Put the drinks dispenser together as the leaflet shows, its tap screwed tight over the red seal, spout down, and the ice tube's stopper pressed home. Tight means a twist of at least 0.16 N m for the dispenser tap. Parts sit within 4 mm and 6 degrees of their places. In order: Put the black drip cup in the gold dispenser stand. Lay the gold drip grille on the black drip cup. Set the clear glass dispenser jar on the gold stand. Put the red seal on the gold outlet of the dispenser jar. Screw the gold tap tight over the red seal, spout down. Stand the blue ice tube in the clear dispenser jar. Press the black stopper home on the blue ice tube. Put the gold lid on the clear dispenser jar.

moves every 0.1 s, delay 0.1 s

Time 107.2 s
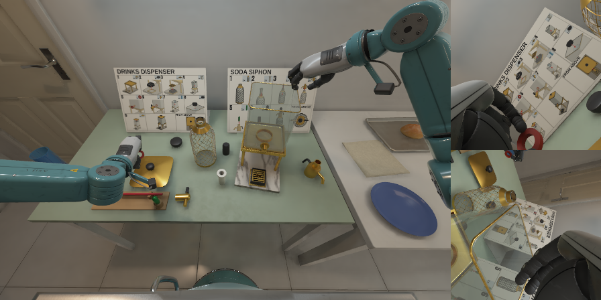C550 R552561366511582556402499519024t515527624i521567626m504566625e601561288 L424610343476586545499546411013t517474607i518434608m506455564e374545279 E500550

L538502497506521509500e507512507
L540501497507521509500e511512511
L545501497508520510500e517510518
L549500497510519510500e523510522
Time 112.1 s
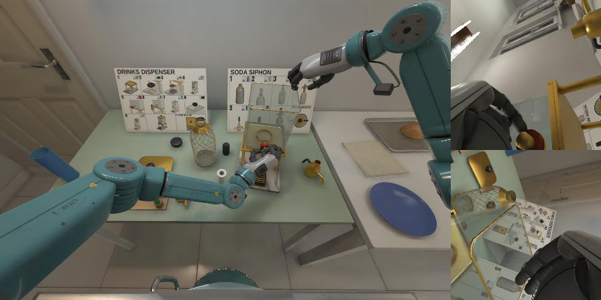C550 R552561366511582556402499519024t515527624i521567626m504566625e601561288 L531611352516516597412547507014t517474607i518435608m506455564e438578298 E500550

L502500504
L500500500
L501500500
hold
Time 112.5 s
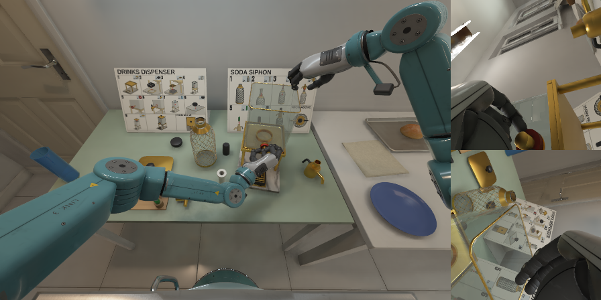C550 R552561366511582556402499519024t515527624i521567626m504566625e601561288 L531611352516516597412547507014t517474607i518435608m506455564e438578298 E500550

hold
hold
hold
L500500500
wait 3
Li500504498m500500499
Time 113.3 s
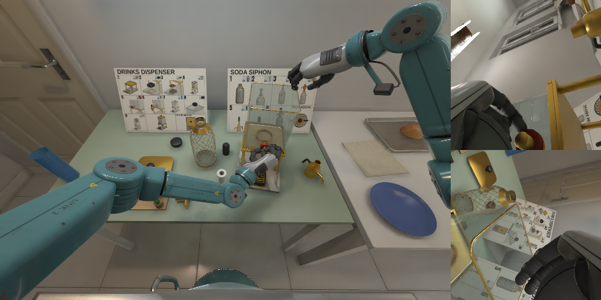C550 R552561366511582556402499519024t515527624i521567626m504566625e601561288 L531611352516516597412547507014t517474607i518435608m506455564e438578298 E500550

Lt500499499i500502499
Lt500501500i500499500m500500501
Lt500502500m500500501
Lt500502500i500498500
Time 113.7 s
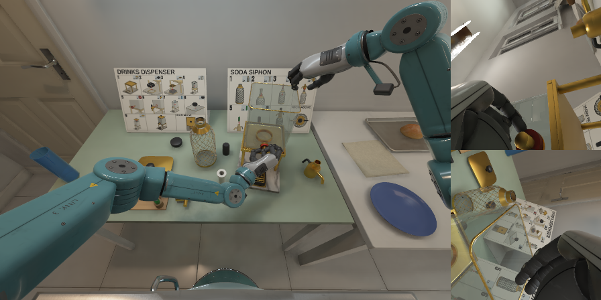C550 R552561366511582556402499519024t515527624i521567626m504566625e601561288 L531611352516516597412547507014t517475607i518434608m506455563e438578298 E500550

Lt500503500i500495500m500500501
Lt499507500i499491500m500501505
Lt499505500i499493500m500501507
Lt499503499m500501507
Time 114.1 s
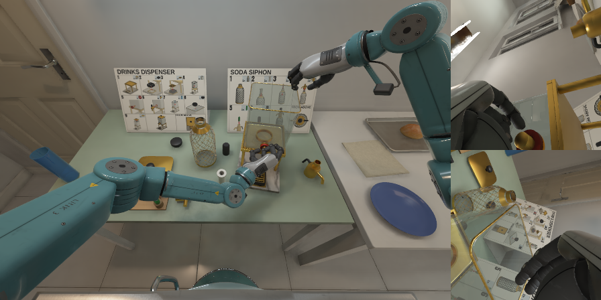C550 R552561366511582556402499519024t515527624i521567626m504566625e601561288 L531611352516516597412547507023t516480607i517427608m506456567e438578298 E500550

Lt500500499m500500505
Lm500500503
Lm500500502
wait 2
R507493489502502502500 L500499497
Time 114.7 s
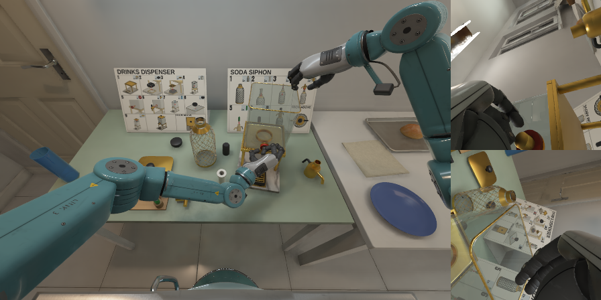C550 R552561366511582556402499519024t515527624i521567626m504566625e601561288 L531611352516516597412547507025t516481606i517425608m506457574e438578298 E500550

R514485476503504503500 L499498493
R521482464505507505500 L497496484
R523488460507509507500 L494495477499499499500
R521512465508509508500 L488489475496497498500
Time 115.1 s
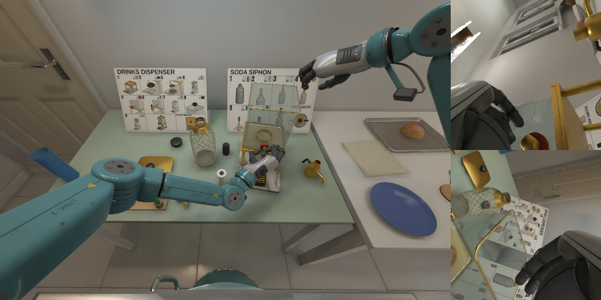C550 R557556357510580559403494525024t515527624i521567626m504566625e608562280 L530610348516516597412547507025t516481606i517425608m506457574e436579297 E500550

R517537473508509507500e534508432 L482483480492494496500e480499500
R513549480511506502500e534491430 L477480493489491494500e480495502
R509550483515503497500e527478438 L473477506487489493500e480493503
R505549484518500493500e517480451 L470475512485488492500e479491503
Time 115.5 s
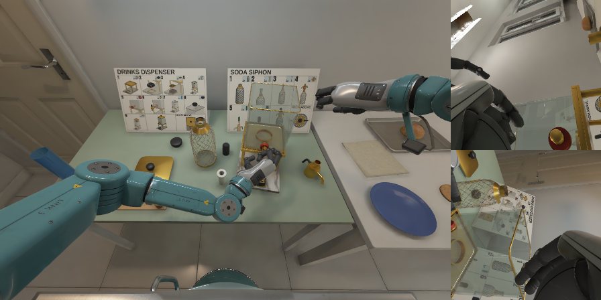C550 R565567345512572569408482535024t515527624i521566625m504566625e622563253 L523604341509526596415552494025t516481606i517425608m506457574e428578297 E500550

R502547484520497491500e506499461 L468475513484487491500e479490502
R502547484522496489500e492529460 L466474514484486491500e480489502
R505548484524497488500 L465472515484486492500e480486503
R508549484524497486500 L465471516483486491500e482484504
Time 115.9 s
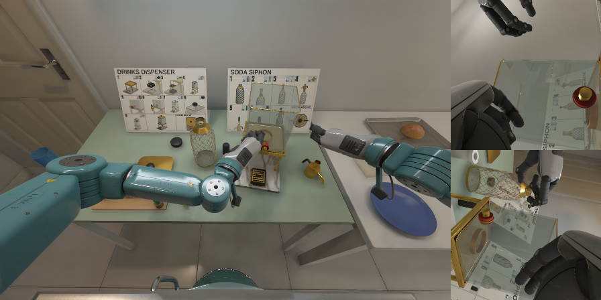C550 R567587339518547587405484528024t515527624i521566625m504566625e625564234 L509594346497548588426557466025t516481606i517425608m506457574e419574299 E500550

R509550484524498486500 L465473517482486491500e483483504
R507545487522498488500 L469477515484488492500e486485503
R504535490517498490500 L476481510488490494500e490488502
R501522495510499494500 L485488506493494496500e495492502
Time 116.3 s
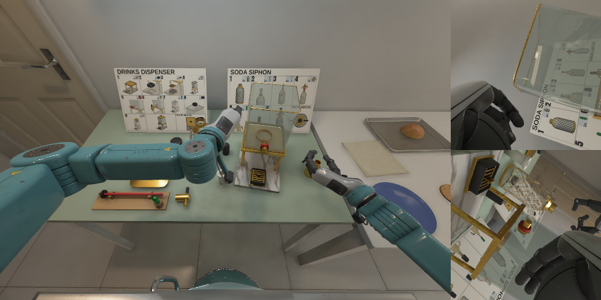C550 R570605333520510597402495520024t515527624i521566625m504566625e609586215 L494583352489569571442553439025t516481606i517425608m506457574e411567300 E500550

R500510498504500498500 L494495503497497498500
hold
hold
hold
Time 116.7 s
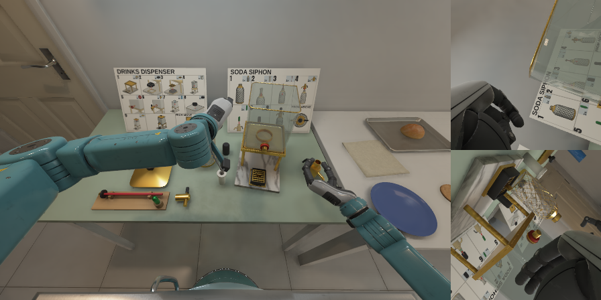C550 R570611331519500598402498519024t515527624i521566625m504566625e603590212 L490580353487575565448551432025t516481606i517425608m506457574e410565300 E500550

B495506500
B488516499
B479527499
B472536499
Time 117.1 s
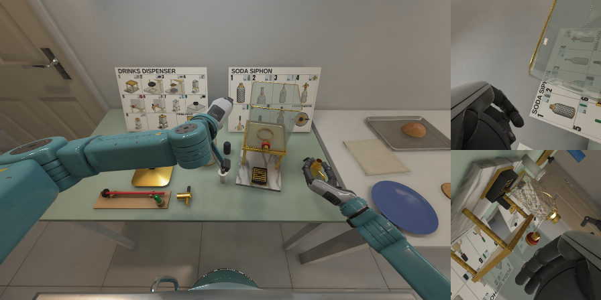C550 R570611331519501598402498519024t515527624i521566625m504566625e603590212 L490581353487575565448551432025t516481606i517425608m506457574e409565300 E500550

B467542499
B465545498
B464546498
B466544499
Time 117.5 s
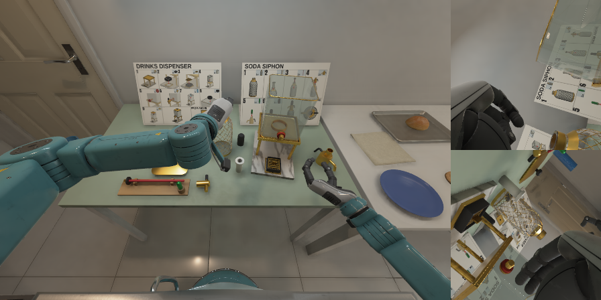C550 R570611331519500598402498519024t515527624i521566625m504566625e603590213 L490580353487574566448551432025t516481606i517425608m506457574e410565301 E500550

B470538499
B476530499
B484521499
B492511499
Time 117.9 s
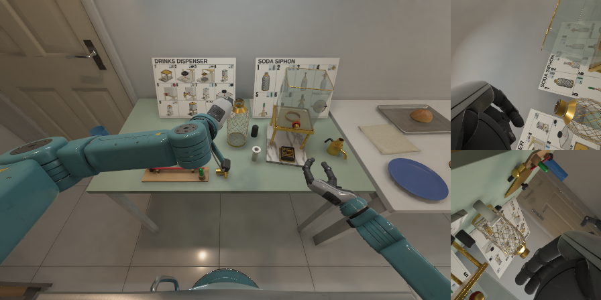C550 R571610331519500598402498519024t515527624i521566626m504566625e604590213 L490580354487574566448551432025t516481606i517425608m506457574e411565301 E500550

hold
hold
L501500500
hold
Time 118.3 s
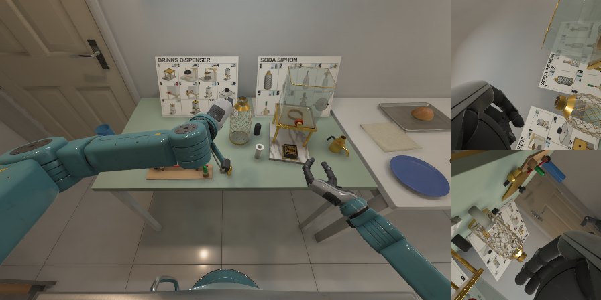C550 R570611331519500598402498519024t515527624i521566625m504566625e603590212 L490580353487574566448551432025t516481606i517425608m506457574e410565300 E500550

hold
hold
hold
Lt500500501i500499502m500500501
Lt502505510i500492511m499498514
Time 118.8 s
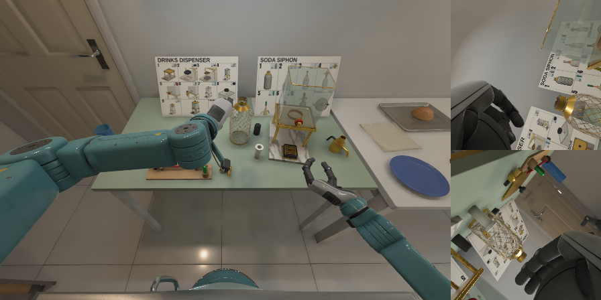C550 R570611331519500598402498519024t515527624i521566626m504566625e603590213 L490580353487574566448551432025t516481606i517425608m506457574e410565300 E500550

Lt501515516i501480516m498487534
Lt500525515i503475512m498457546
Lt500525507i505481505m499447534
Lt499515500m500454514
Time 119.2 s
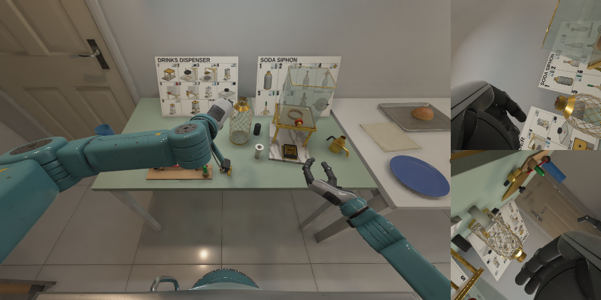C550 R570611331519500598402498519024t515527624i521566625m504566625e603590213 L490580353487574566448551432059t517497623i517404624m504442611e410565300 E500550

Lt498506498i502497499m500475501
Lm500489499
Lm500496500
Li500497499
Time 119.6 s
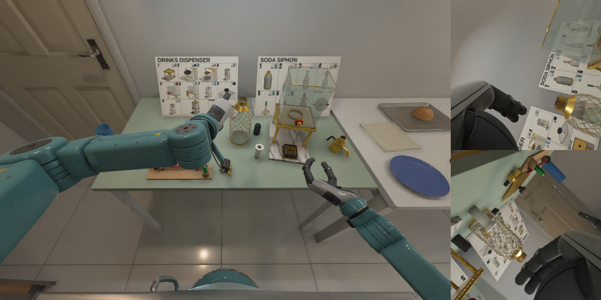C550 R570611331519500598402498519024t515527624i521566626m504566625e603590213 L490580353487574566448551432096t516511623i521397625m504395625e410565301 E500550

hold
hold
L500511501496497498500t500497501i500501500m500503500
L499523501491493495500t500492502i500502501
L499534501487489493500i500503500m500505500
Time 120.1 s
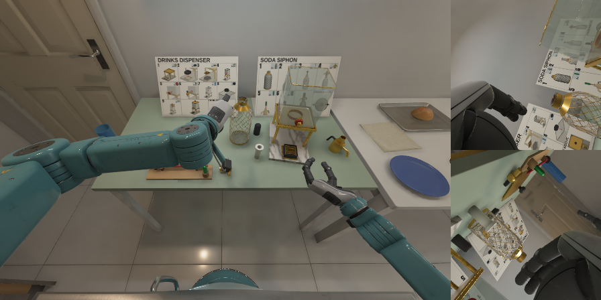C550 R570610331519500598402498519024t515527624i521566625m504566625e603590213 L490584353487577562451549428096t515510623i521399626m504395625e411566300 E500550

L499540501484487492500t500492501i500504500m500507500e513517495
L499543502483486491500i500509499m500511500e513516495
L499543503483486491500t500494500i500505500m500512500
L498544502483487491500t500491500i500508500m500511500
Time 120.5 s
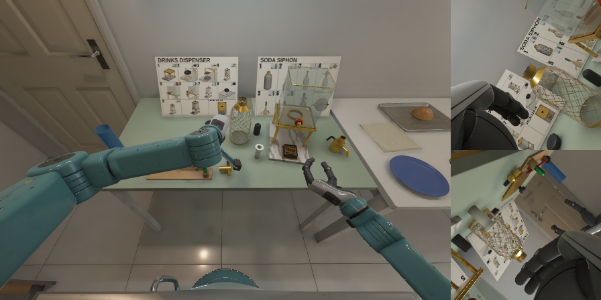C550 R570611331519500598402498519024t515527624i521566625m504566625e603590213 L489602353487591539472535410079t515501625i521407626m504406625e416573298 E500550

L497544502483487491500t500494500i500507500m500506500
L497544501483486491500t500491500i500510500m500505500
L497543501484486491500t500489500i500511500m500505500e511512494
L498536501487489493500i500504500m500505500
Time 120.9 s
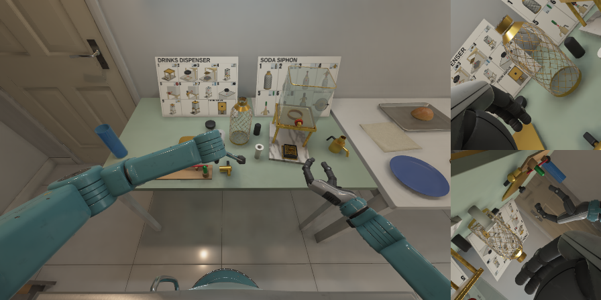C550 R570611331519500598402498519024t515527624i521566625m504566625e603590213 L489621353494599512494512401060t515491625i521416626m504415625e421581295 E500550

L498525501491493495500t500497500i500504500m500505500
L499512501495496497500t500498500m500505500
L500504500i500504500m500501500
Lt500499500i501501500m500502500
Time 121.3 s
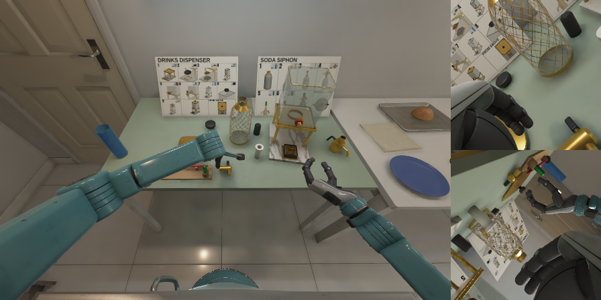C550 R570611331519500598402498519024t515527624i521566625m504566625e603590213 L488630353500600499505499400048t515485625i521422626m504421625e424583293 E500550

L500500500t500498500i500502500
L500501500t500499500i500499500
L504507500
L509514499i500499500
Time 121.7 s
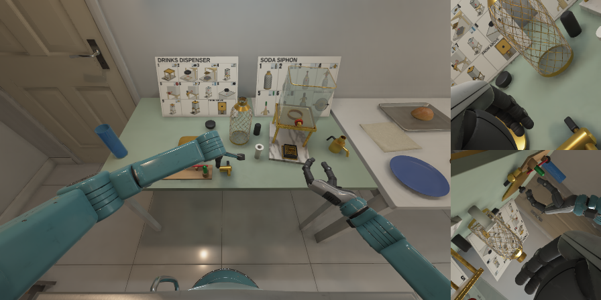C550 R570611331519500598402498519024t515527624i521566625m504566625e603590213 L488631353500600500505500400045t515483625i521423626m504422625e424584293 E500550

L512520499
L510524499501500500500
L507523500
L503520500
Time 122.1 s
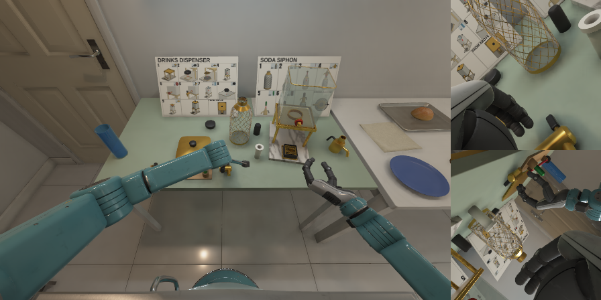C550 R570611331519500598402498519024t515527624i521566625m504566625e603590213 L493640352500600500505500400045t516483625i521423626m504422625e429586291 E500550

L500515500
L499511499
L500506500
L500502500
